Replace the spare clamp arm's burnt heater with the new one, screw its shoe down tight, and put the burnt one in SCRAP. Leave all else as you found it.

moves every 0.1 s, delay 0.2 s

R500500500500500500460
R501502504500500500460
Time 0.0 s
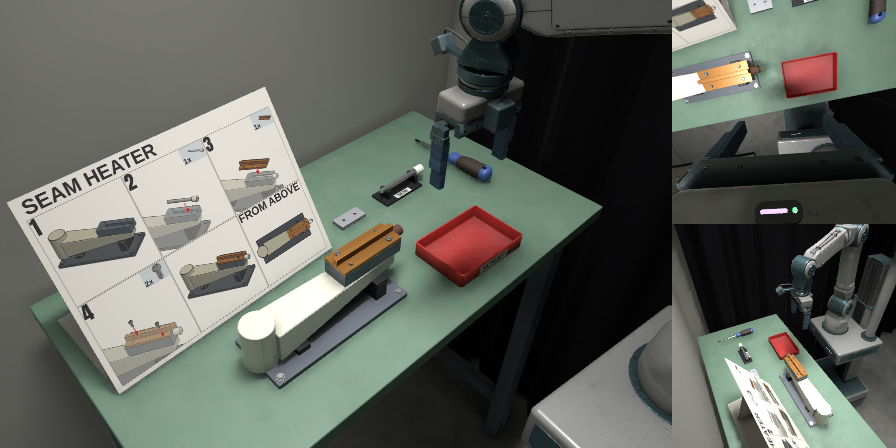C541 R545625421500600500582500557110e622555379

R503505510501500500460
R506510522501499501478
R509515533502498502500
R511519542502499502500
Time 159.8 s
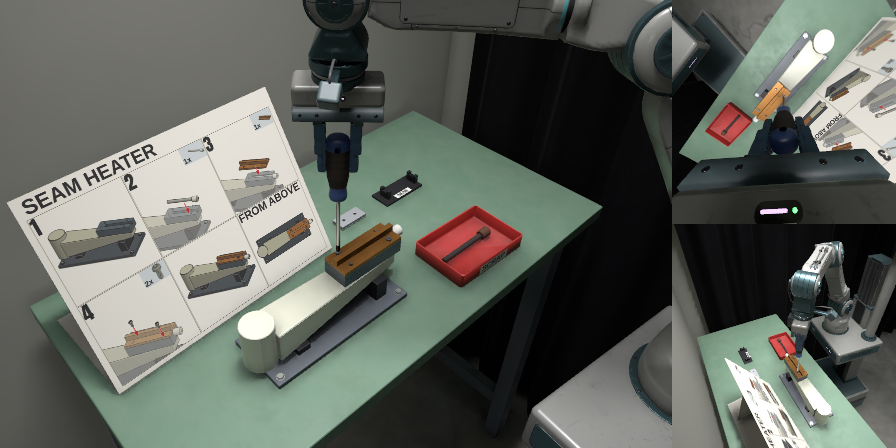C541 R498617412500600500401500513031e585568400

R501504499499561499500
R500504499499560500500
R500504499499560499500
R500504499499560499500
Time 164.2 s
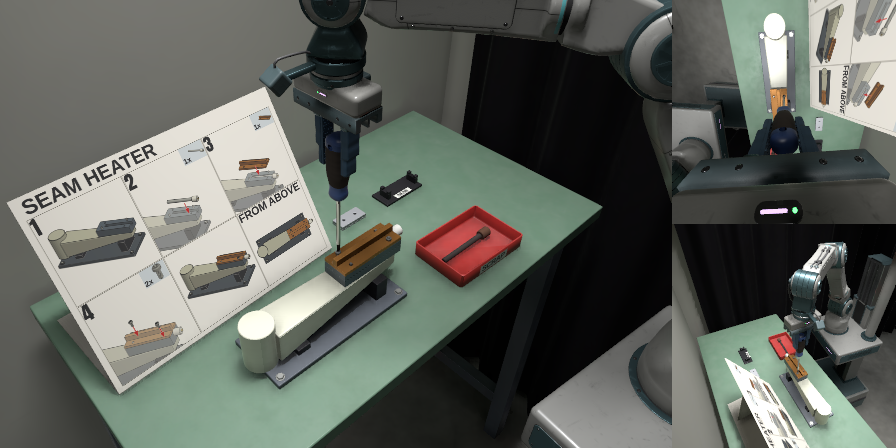C541 R498616412500600500423501564031e585568397

R500501500500441500500
R500504501500451500500
R500506500500469500500
R500505499500506500500
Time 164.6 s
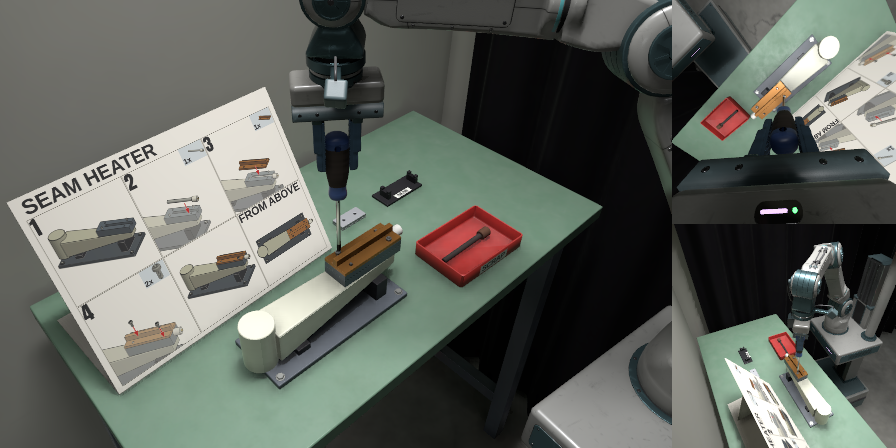C541 R498616412501600500402501481031e585569401

R500504500500540500500
R500504500500558500500
R500504500500562500500
R500504499499562500500
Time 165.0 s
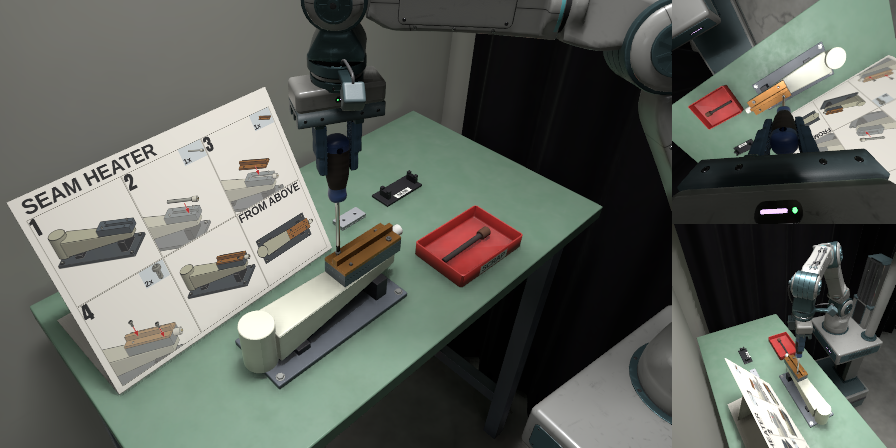C541 R498617412500600500402500482031e585568401

R500504499499562500500
R500504499499562499500
R500504499499563499500
R500504499499563500500
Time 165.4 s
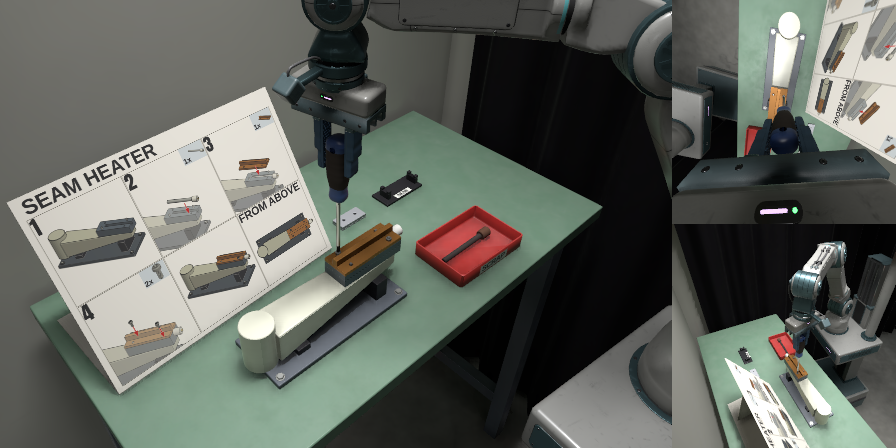C541 R498617412500600500424500565031e585567397

R500504499499563500500
R500504499499562500500
R499504499499562499500
R499504499499562500500
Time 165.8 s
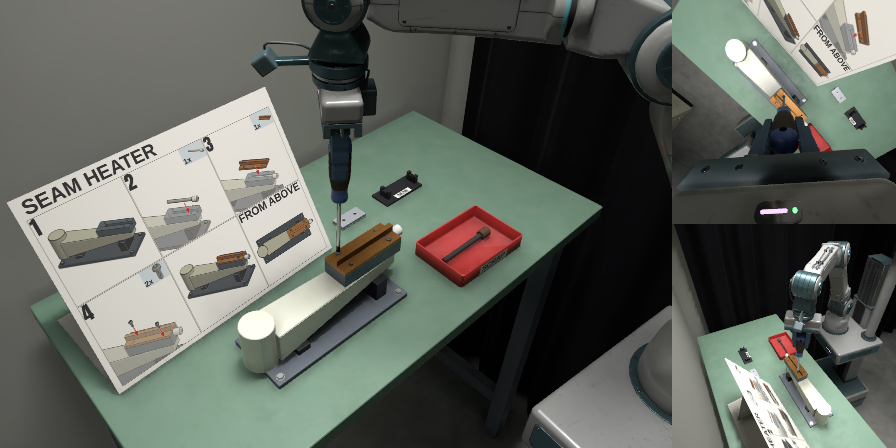C541 R499617412499600500503500600031e585567394

R499504500499563500500
R500504500499563500500
R499504500499562500500
R499504499500562500500
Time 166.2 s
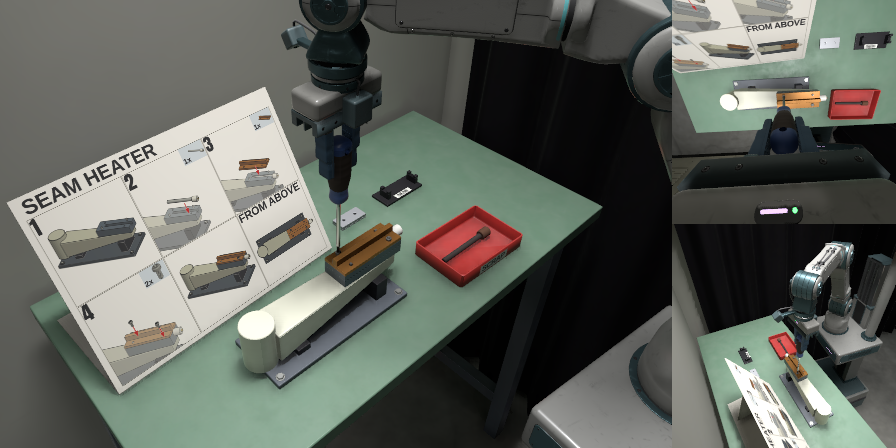C541 R499617412499600501580500560031e584567391

R499504500500562500500
R499504500500563500500
R499504500499563500500
R499504500500562500500
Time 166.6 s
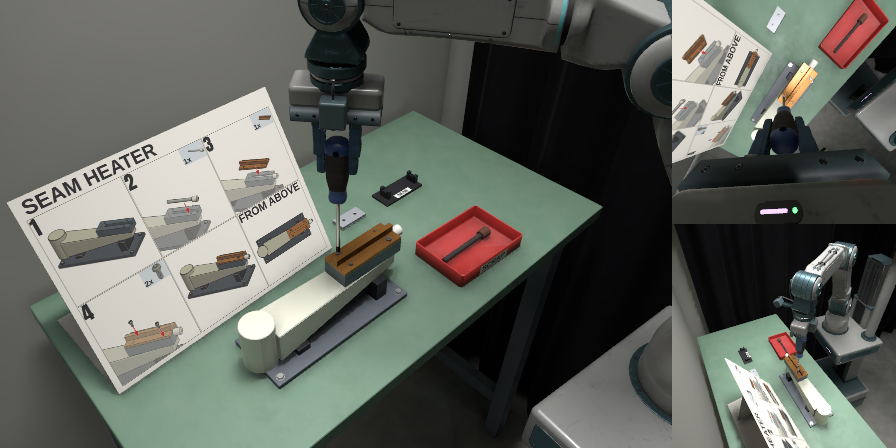C541 R499617411500600501597500476031e583567388

R499504500500558500500
R499504500500538500500
hold
hold
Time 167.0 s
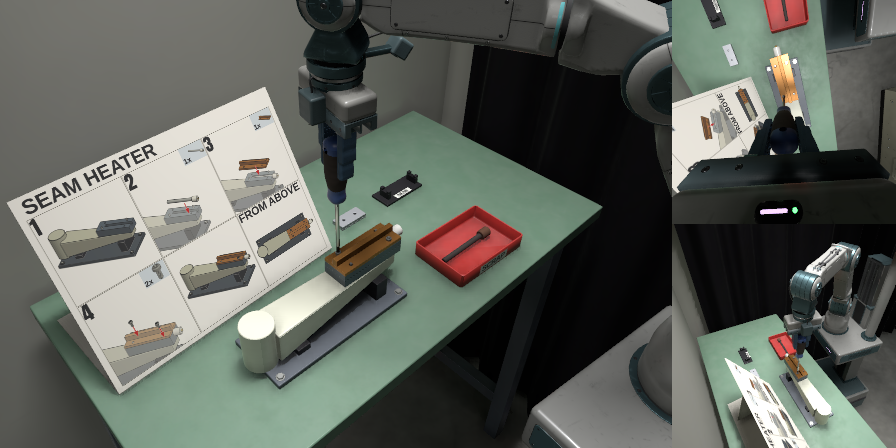C541 R498617411500600501543500410031e582567385

R500504500500501500500
R500503500500503500500
R499500500500514500500
R499497500500519500500
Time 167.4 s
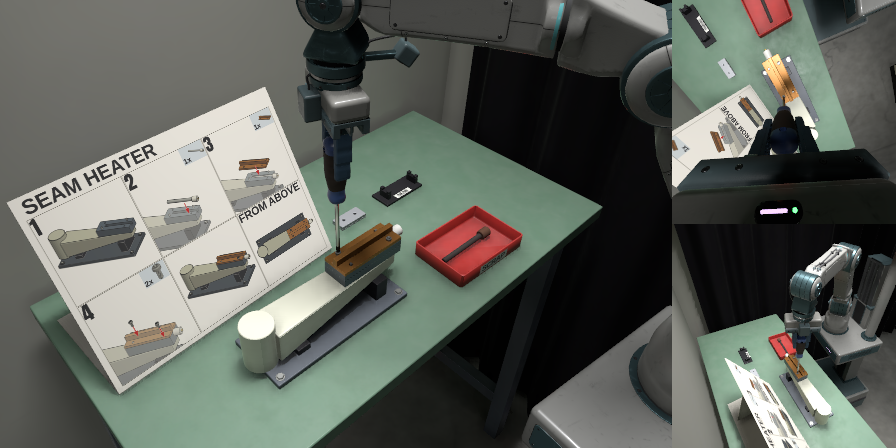C541 R498617411500600501532501405031e581567385

R500496500500493500500
R500497500500460501500
R500499500500443500500
R500500499499439500500
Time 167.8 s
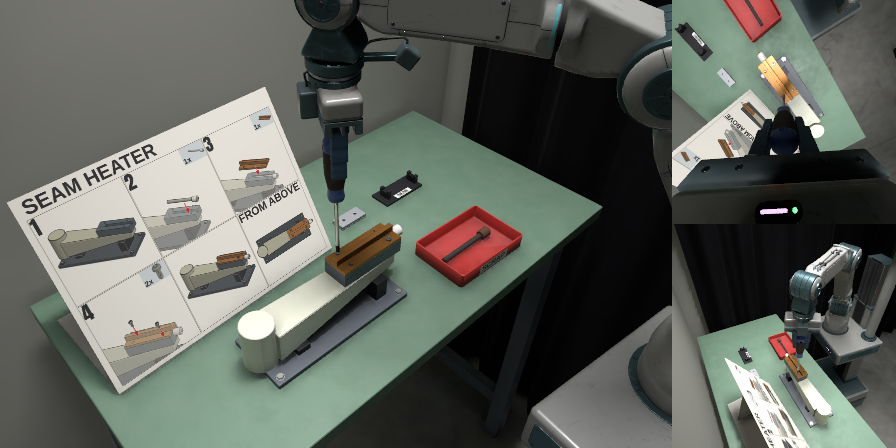C541 R498616411501600501524500403031e581567384

R501500500499439500500
R501499501500440500500
R501499500500439500500
R500499499500439500500
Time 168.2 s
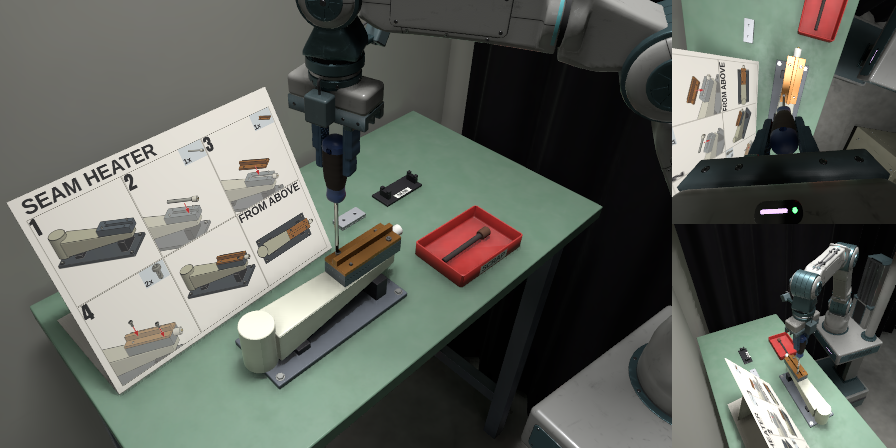C541 R498616411500600500590500456031e582567387

R501500500500439500500
R501500500500439500500
R501499500500439500500
R500499501500439500500
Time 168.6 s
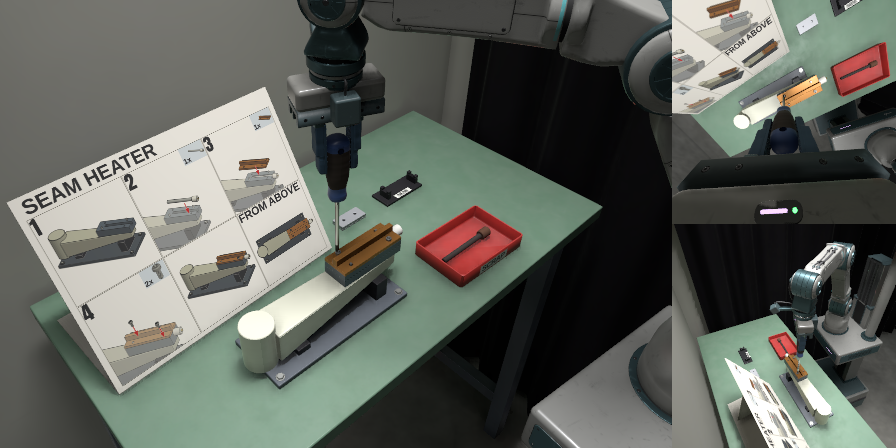C541 R499616412500600500591500542031e583567390

R500500501500439500500
R500500501500439499500
R501500500500439499500
R500500500500439500500
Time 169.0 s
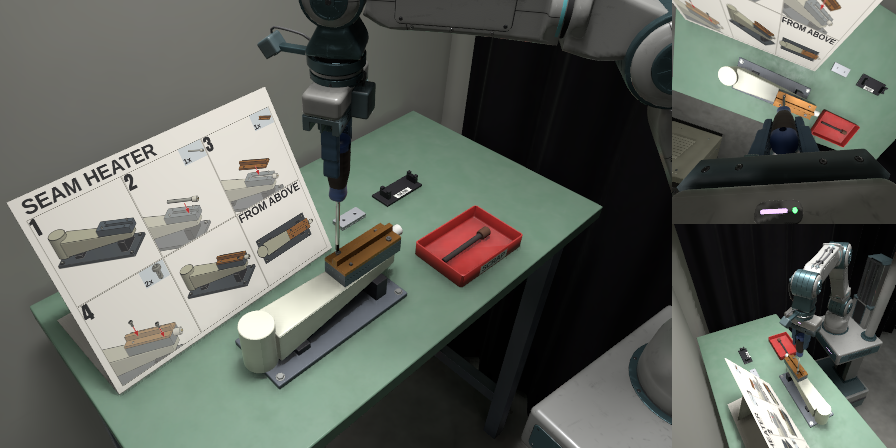C541 R499616412500600500524500597031e584567393

R500500500500439500500
R500500501500439500500
R500500501499439500500
R500499500499439500500
